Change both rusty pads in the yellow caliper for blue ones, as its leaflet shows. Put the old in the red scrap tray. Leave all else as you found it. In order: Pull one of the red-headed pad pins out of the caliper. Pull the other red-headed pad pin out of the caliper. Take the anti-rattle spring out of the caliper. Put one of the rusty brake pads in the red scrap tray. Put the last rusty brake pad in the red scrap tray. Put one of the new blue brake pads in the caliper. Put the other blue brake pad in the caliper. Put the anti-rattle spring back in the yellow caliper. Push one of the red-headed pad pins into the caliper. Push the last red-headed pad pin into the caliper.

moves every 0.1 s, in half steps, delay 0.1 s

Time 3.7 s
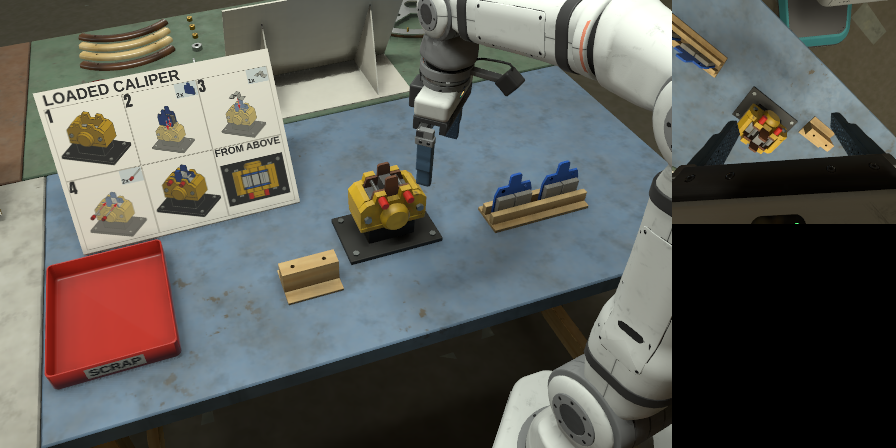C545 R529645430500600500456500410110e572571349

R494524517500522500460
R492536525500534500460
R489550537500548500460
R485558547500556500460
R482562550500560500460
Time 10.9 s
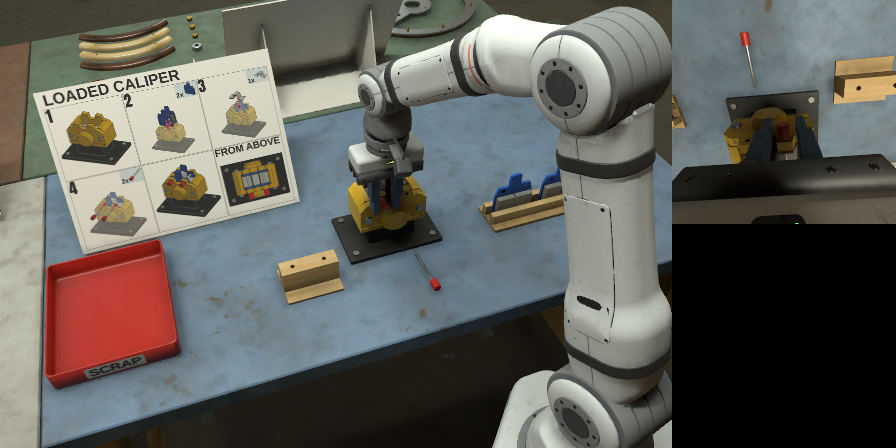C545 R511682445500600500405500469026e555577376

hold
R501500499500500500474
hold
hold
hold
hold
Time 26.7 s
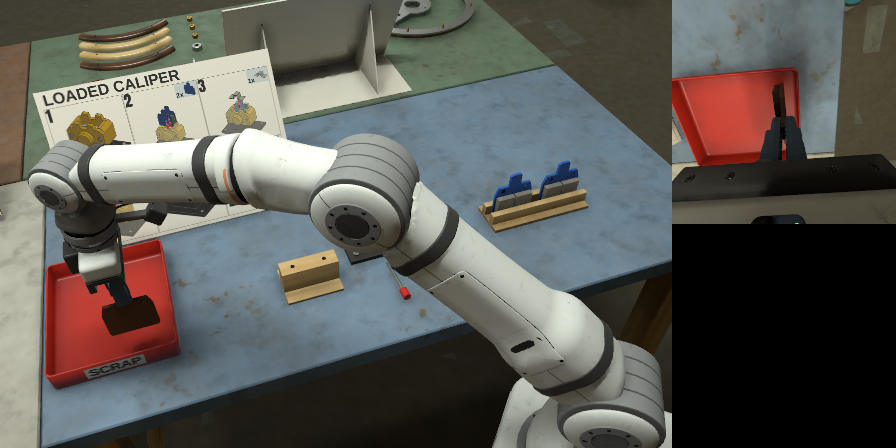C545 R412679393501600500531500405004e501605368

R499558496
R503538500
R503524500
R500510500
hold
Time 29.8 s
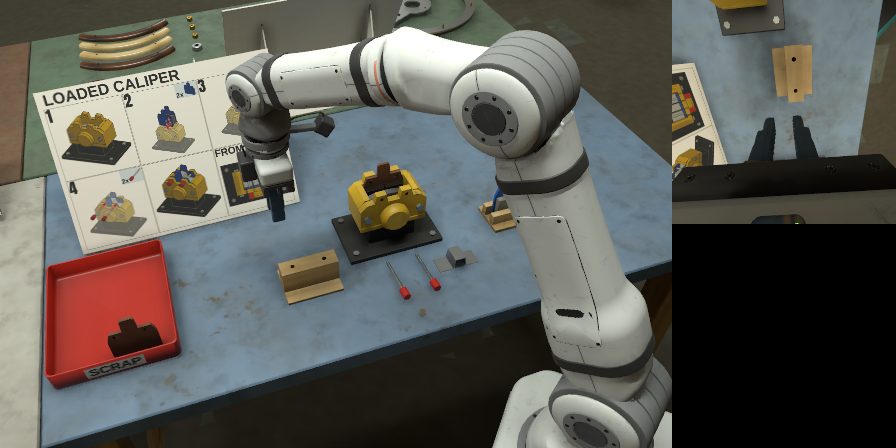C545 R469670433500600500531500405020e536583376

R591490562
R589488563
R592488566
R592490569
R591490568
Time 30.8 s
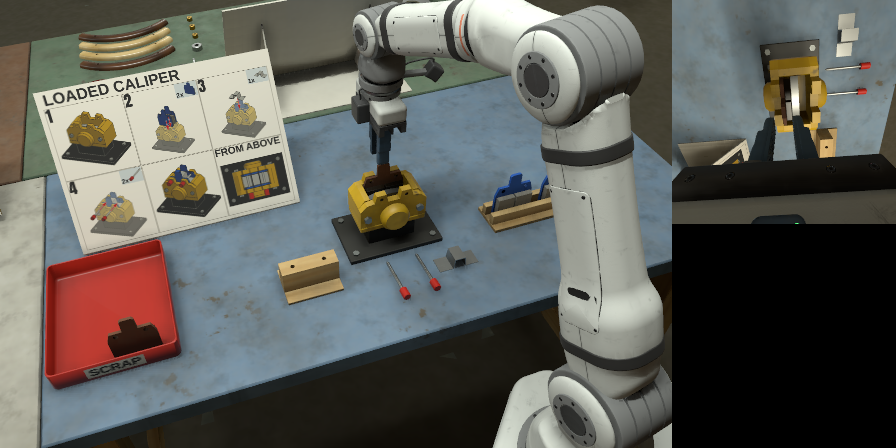C545 R510669463500600500531500405020e552581385

R503542500
R500528500
hold
hold
hold
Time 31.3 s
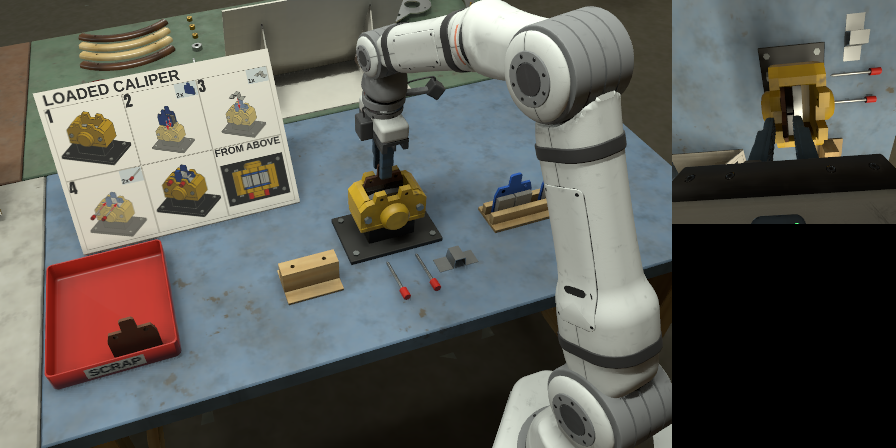C545 R511677463500600500531500405020e552582388

R500500500500500500480
R500500500
hold
hold
hold
hold
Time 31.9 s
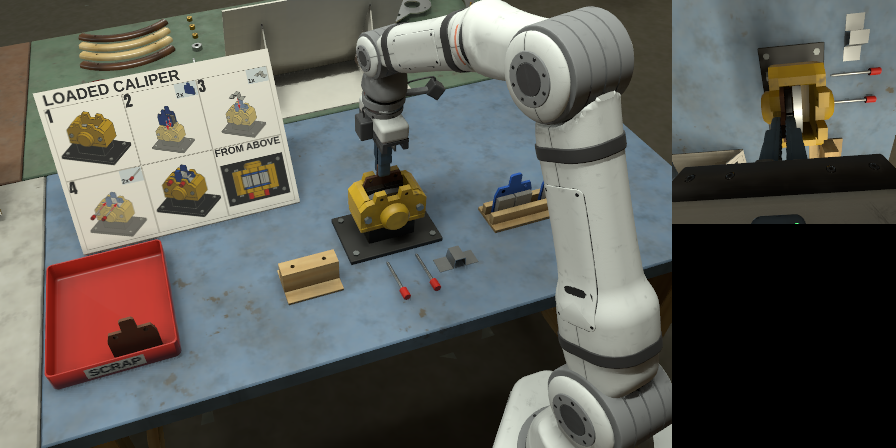C545 R511677463500600500531500405004e551582388

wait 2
R500490500
R500476500
R500454500
R500436503
R500428503
R500430503
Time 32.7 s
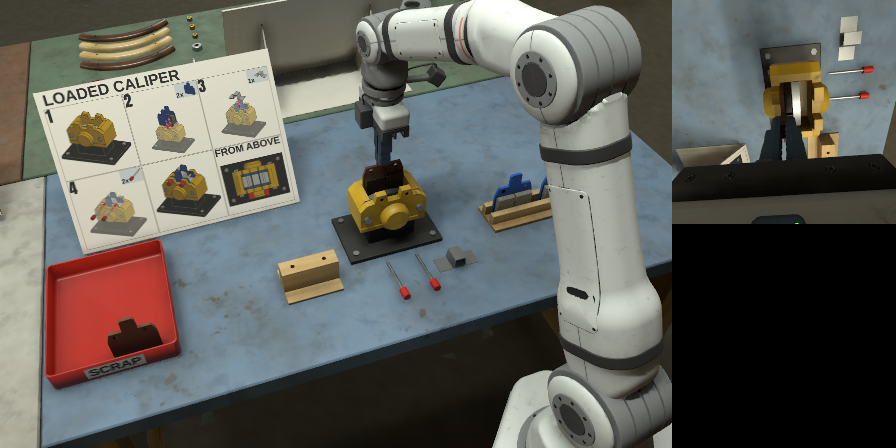C545 R511669463500600500531500405004e553581385

R500446503
R501464501
R501482499
R501490499
hold
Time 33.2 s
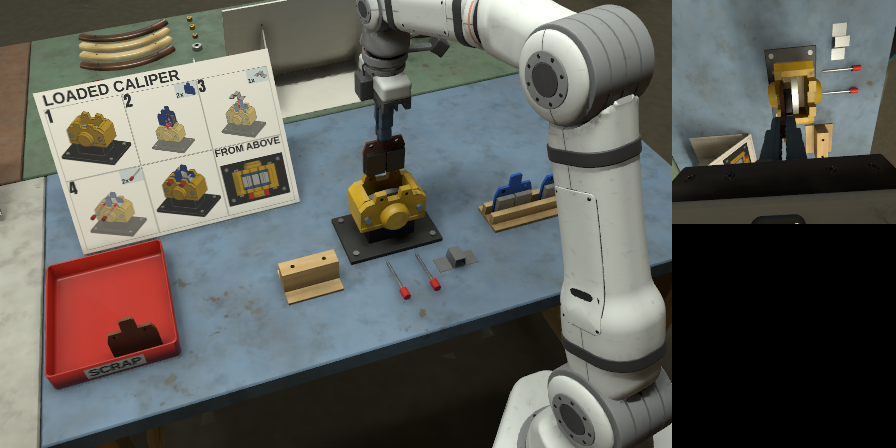C545 R511658463500600500531500405004e554580383

hold
R487498493
R473496485
R449496472
R428494462
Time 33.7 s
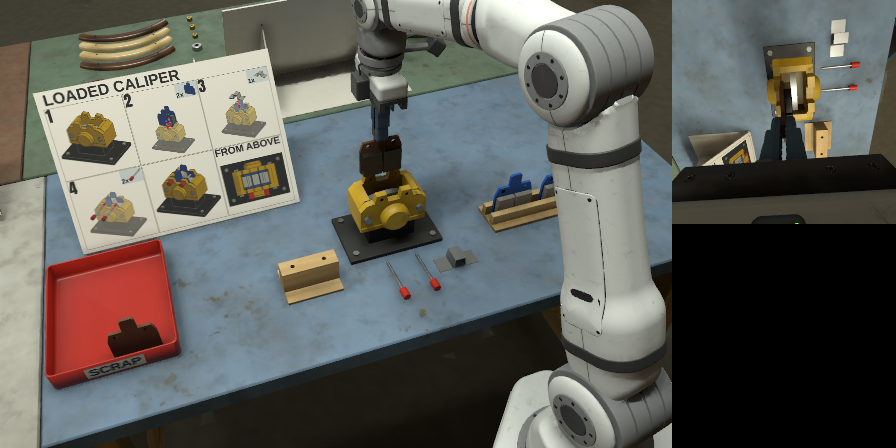C545 R509658462500600500531500405004e553580383

R408494454
R399494451
R398496447
R399500442
R399506442
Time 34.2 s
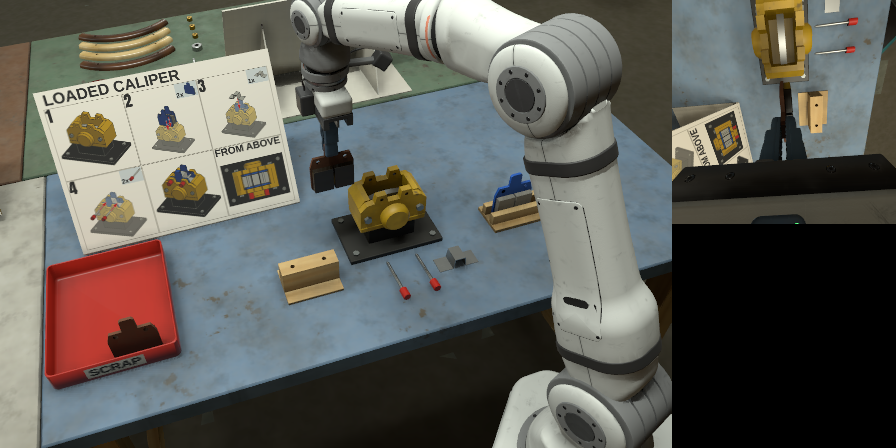C545 R486657450501600500531500405004e545581380

R398510447
R398514450
R399516451
R399516451
R401516452
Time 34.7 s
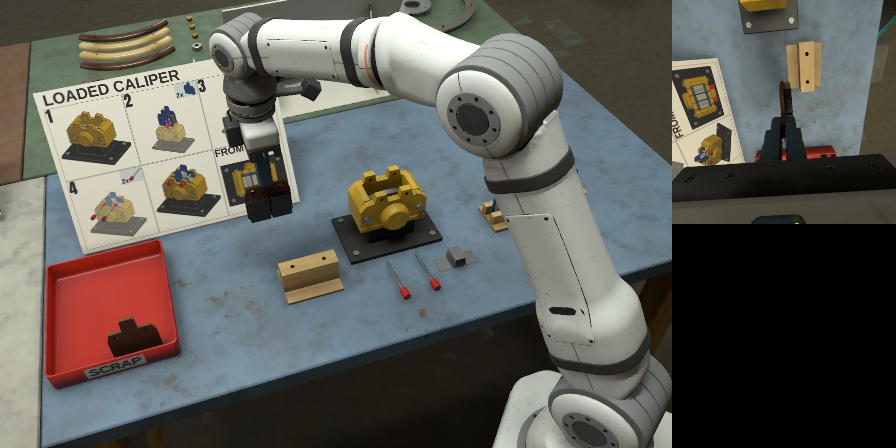C545 R460660436501600500531500405004e532586379

R401516452
R401518455
R401518452
R401520449
R401518447
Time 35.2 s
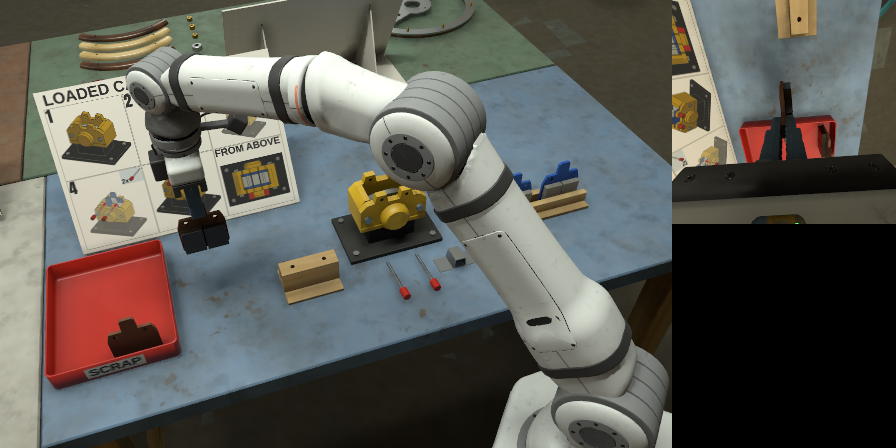C545 R435665424501600500531500405004e515596379

R402522448
R406534452
R415552458
R436570471
R463580483
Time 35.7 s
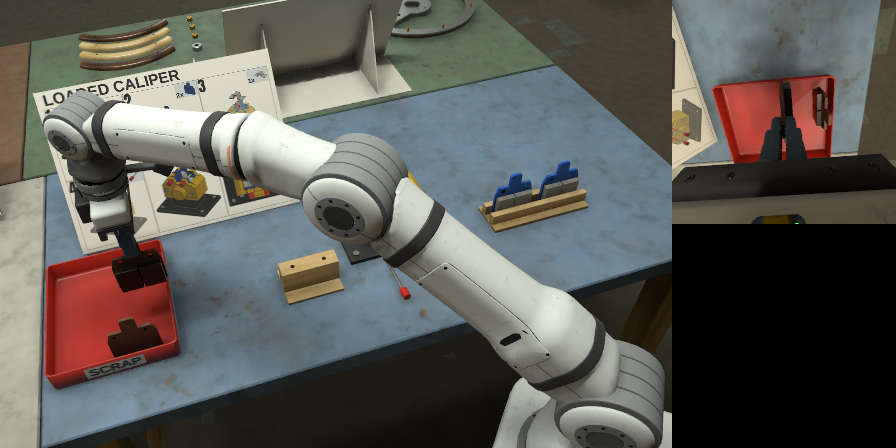C545 R410673411501600500531500405004e497614377

R486572494
R497556497
R501536499
R501522499
R500510500
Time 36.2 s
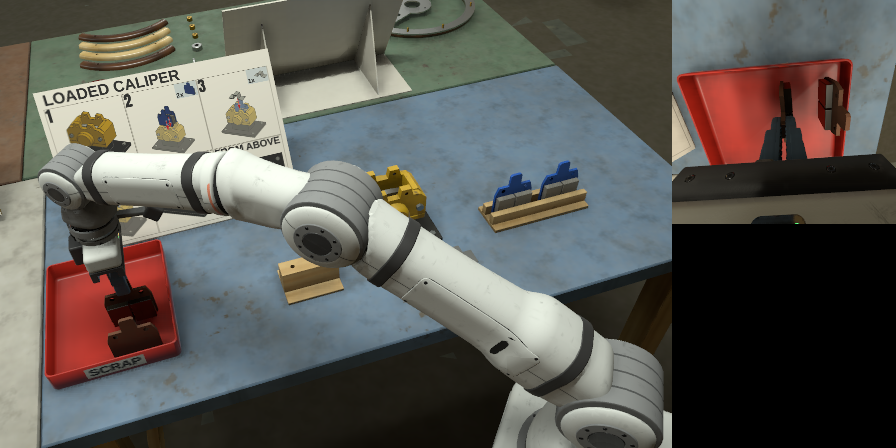C545 R405690409500600500531500405004e492621377

hold
hold
R503502500500500500516
hold
hold
hold
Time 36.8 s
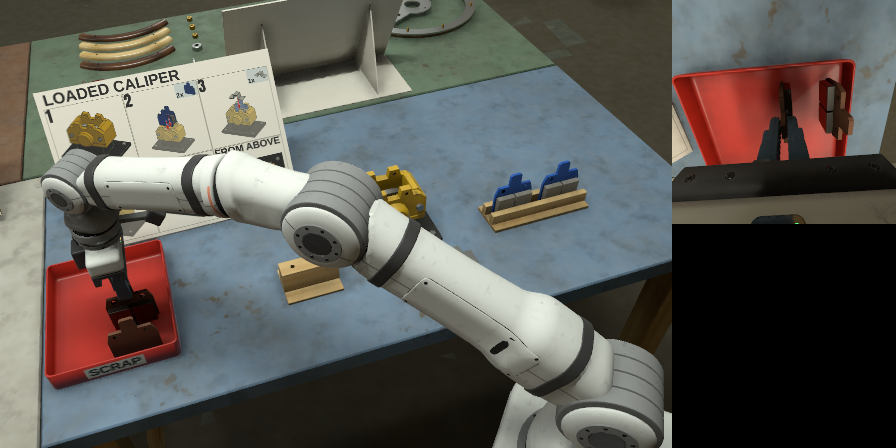C545 R405692409500600500531500405012e492621377

R500498500
hold
R500492500
R500480500
R503458500
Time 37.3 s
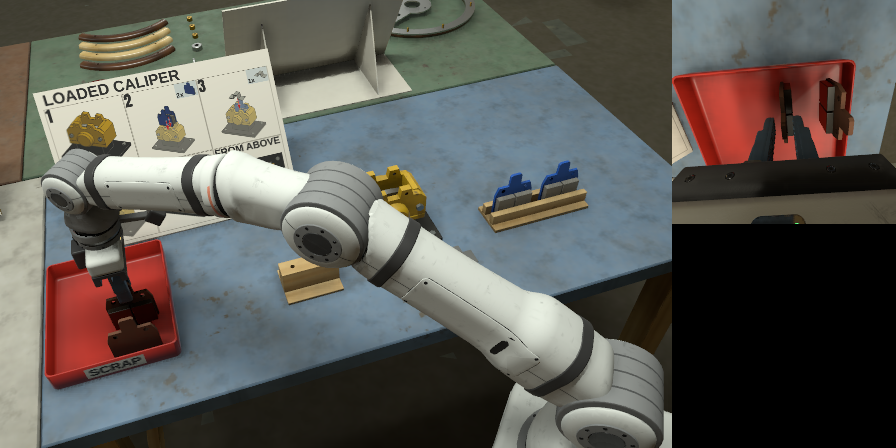C545 R405691409500600500531500405020e492621377

R507436501
R528430508
R559440520
R586460529
R602478534
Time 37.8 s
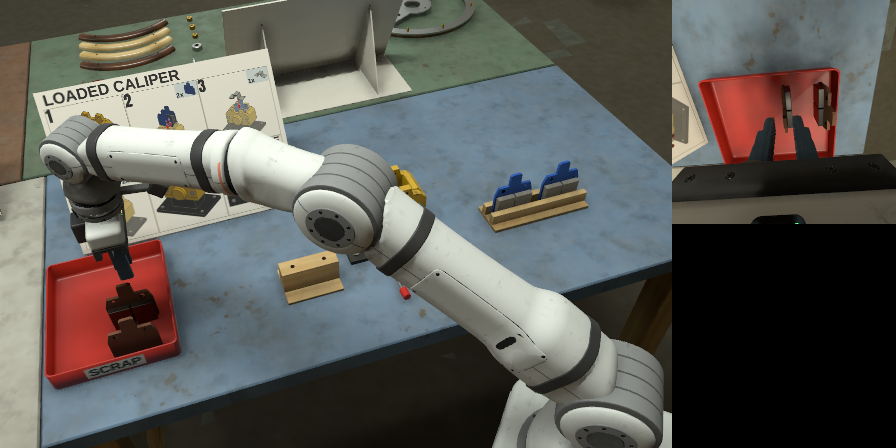C545 R411678411500600500531500405020e498612377

R608490536
R609492538
R610492539
R613492539
R613494539
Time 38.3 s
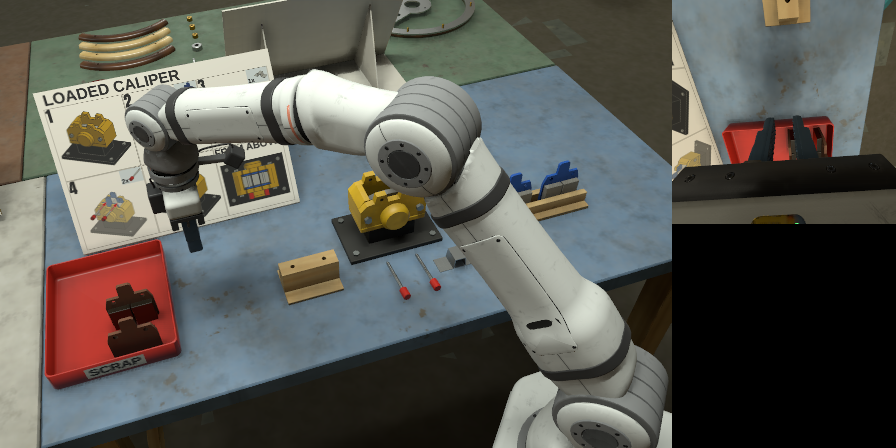C545 R438674420500600500531500405020e518593377

R609496538
R608496536
R608494536
R610492536
R610494536
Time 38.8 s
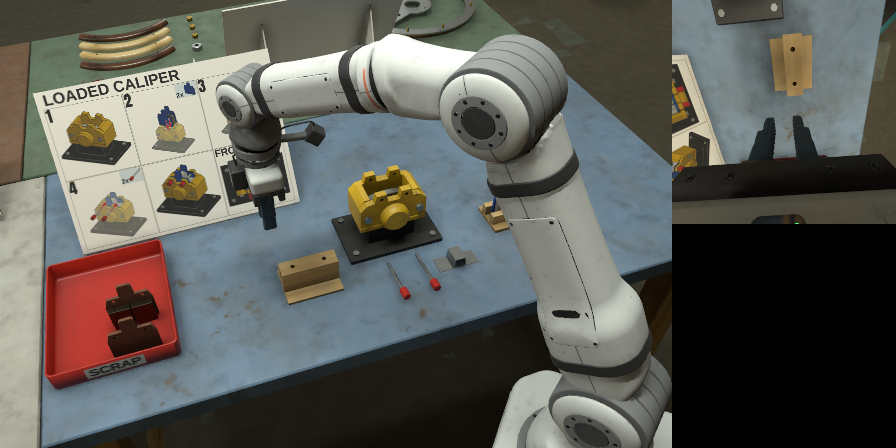C545 R466673430500600500531500405020e536583376

R610494536
R609496538
R608498536
R605502536
R605502536
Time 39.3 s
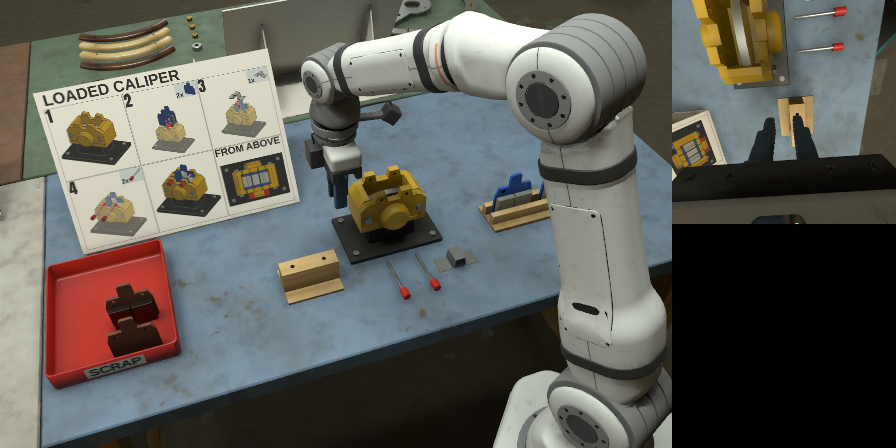C545 R494672440500600500531500405020e550578375

R606502538
R609504538
R610506536
R609508538
R609506538
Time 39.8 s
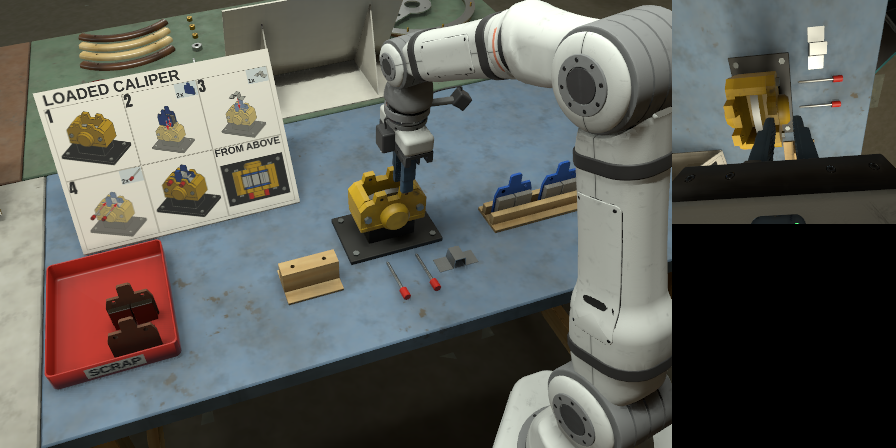C545 R522673450500600500531500405020e560576374

R609510538
R608512536
R606518538
R605518539
R602518539
